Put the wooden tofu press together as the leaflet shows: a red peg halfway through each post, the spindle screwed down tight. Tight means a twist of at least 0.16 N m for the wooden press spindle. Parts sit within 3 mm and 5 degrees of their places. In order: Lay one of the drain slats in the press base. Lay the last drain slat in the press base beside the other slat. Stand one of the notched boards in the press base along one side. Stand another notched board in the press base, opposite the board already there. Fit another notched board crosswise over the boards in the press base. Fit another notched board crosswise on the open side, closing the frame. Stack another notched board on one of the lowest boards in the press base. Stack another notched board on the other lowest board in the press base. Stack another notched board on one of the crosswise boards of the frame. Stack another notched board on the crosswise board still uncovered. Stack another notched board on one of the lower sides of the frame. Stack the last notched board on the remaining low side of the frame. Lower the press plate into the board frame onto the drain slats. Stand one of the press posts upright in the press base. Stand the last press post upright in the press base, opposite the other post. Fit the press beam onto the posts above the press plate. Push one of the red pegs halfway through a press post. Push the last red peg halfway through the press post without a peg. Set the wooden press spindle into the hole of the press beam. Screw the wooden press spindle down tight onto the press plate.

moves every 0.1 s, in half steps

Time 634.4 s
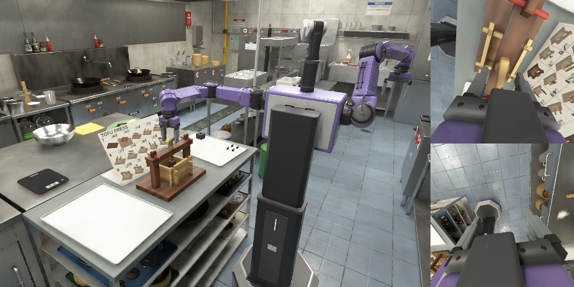C525 R746593613500600500585500447094e676532566 L444644563500600500407500537061e494593631

L501500498500500500497
hold
L500500500500500500497
hold
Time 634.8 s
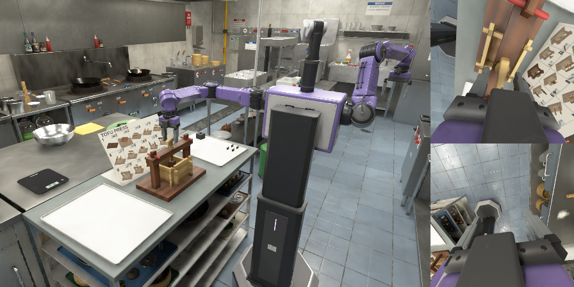C525 R746593613500600500585500447094e676532566 L444644563500600500407500537055e494593631

L500500500500500500497
hold
L500498500499500502497
hold
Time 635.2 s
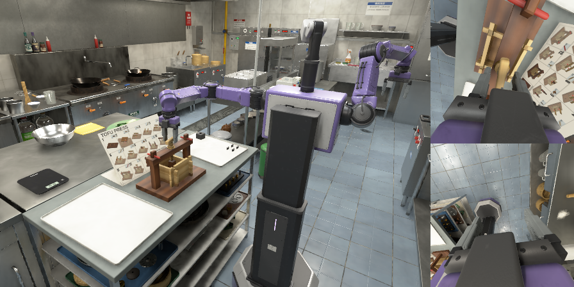C525 R746593613500600500585500447094e676532566 L444644563500600500407500537049e494593631

L500500500500500500497
hold
L501500498500500500497
hold
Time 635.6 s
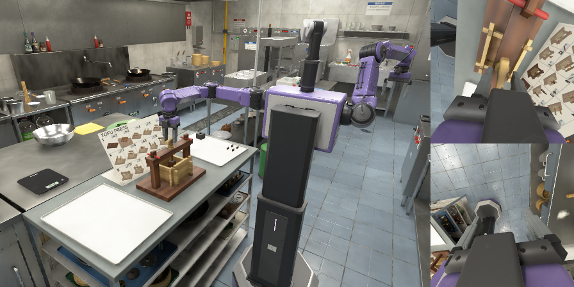C525 R746593613500600500585500447094e676532566 L444644563500600499407500537043e494593631

L500500500500500500497
hold
L502500501500500500497
hold
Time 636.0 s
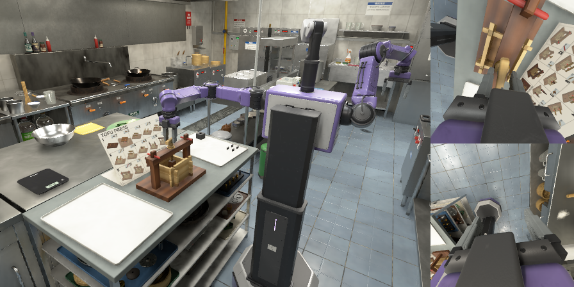C525 R746593613500600500585500447094e676532566 L444644563500600499407500537037e494593631

L500500500500500500497
hold
L500500500500500500497
hold
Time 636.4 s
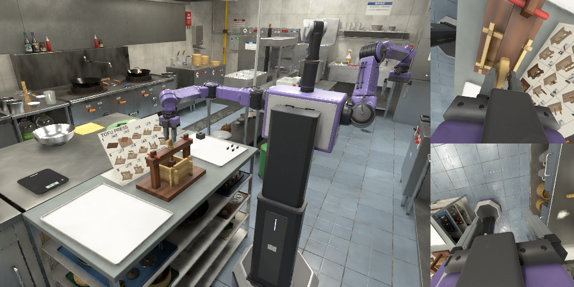C525 R746593613500600500585500447094e676532566 L444644563500600499407500537031e494593631

L500498500500500500497
hold
L501498498500500500497
hold
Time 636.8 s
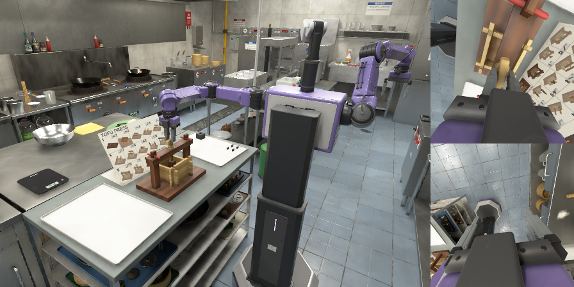C525 R746593613500600500585500447094e676532566 L444644563500600499407500537025e494593631

L500500500500500500497
hold
L500500500500500500497
hold
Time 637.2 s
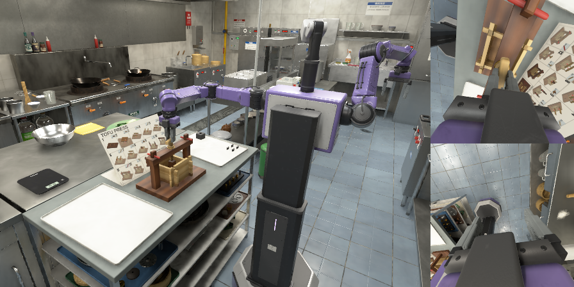C525 R746593613500600500585500447094e676532566 L444644563500600499407500537019e494593631

L500500500500504500497
L500500500500526500500
L500502500500556500497
L500502500500584500500
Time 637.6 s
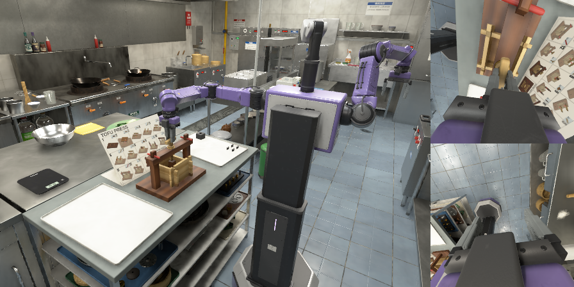C525 R746593613500600500585500447094e676532566 L444644563500600499411500545018e494593631

L500502500500600500500
L500502500500602500500
L500502500500592500500
L500502500500564500500
